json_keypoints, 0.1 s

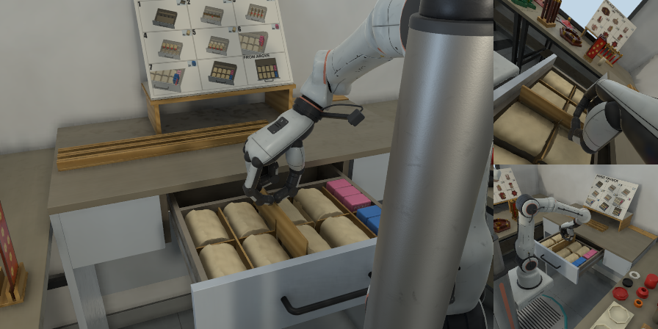R 455 36 122, 0 0 -100, 1 100 0, 0, tips 25 59 154, 27 79 157, 9 64 90, -14 60 80, -31 59 73. Base. Camera -231 335 583, 85 -30 -44, -34 -94 -1
{"arm": {"points": [456.0, 36.3, 242.5, 455.4, 26.0, 122.5, 455.5, 46.0, 122.4], "thumb": [25.0, 59.1, 154.3], "index": [26.6, 78.7, 156.6], "middle": [9.4, 64.2, 90.0], "ring": [-14.3, 60.4, 80.3], "little": [-31.4, 59.2, 73.1]}, "base": [0.0, 0.0, 0.000]}

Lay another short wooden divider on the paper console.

{"arm": {"points": [455.9, 36.5, 251.8, 455.0, 26.2, 131.8, 455.1, 46.2, 131.7], "thumb": [25.7, 66.6, 150.5], "index": [28.0, 70.5, 152.2], "middle": [9.4, 64.2, 89.9], "ring": [-14.4, 60.7, 79.9], "little": [-30.7, 58.9, 73.7]}, "base": [-0.2, 0.0, 0.000]}
